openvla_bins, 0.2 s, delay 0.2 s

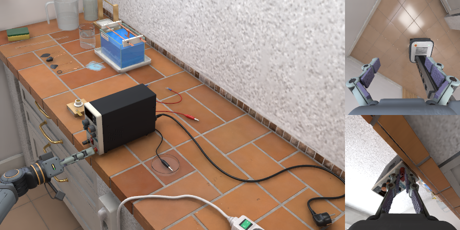R -265 118 1296, 79 -33 51, -46 23 86, 11. L -988 -137 1167, -5 80 60, 99 12 -7, 106. Camera 908, 5 -80 -60

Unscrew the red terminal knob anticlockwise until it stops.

128 128 128 128 128 128 44 128 128 128 128 128 128 255
